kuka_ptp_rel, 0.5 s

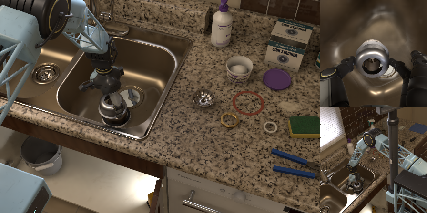R joints -87 68 8 82 -14 31 -39, 34 744 839, 0 -1 -100, -77 63 0, 90, tips 0 -61 176, 30 107 170, 0 52 178, -30 106 171. Torso joints 704. Camera 588 -57 2028, -25 56 -79, 93 36 -4

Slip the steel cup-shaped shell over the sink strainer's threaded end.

PTP_REL {A1 -0.07, A2 0.97, A3 -0.06, A4 -0.67, A5 -0.11, A6 -0.30, A7 0.07}
GRIP(74.7)
